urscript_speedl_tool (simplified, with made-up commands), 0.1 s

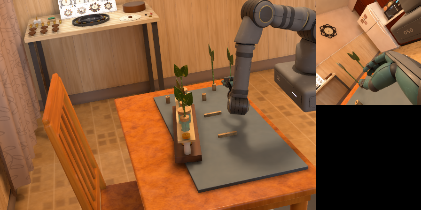R 191 691 1592, -52 6 85, 85 0 52, 18, tips 12 24 104, 18 55 106, 4 55 105. Base. Camera 845, -5 43 90, 99 11 0

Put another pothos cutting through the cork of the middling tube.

speedl(in_tool([-0.009, 0.077, 0.067, -0.63, 0.07, 0.06]), a=5)
rq_move(197)
set_thumb([0.000, 0.000, 0.000])
set_index([0.000, 0.000, 0.000])
set_middle([0.000, 0.000, 0.000])
set_base([0.000, 0.000, 0.00])
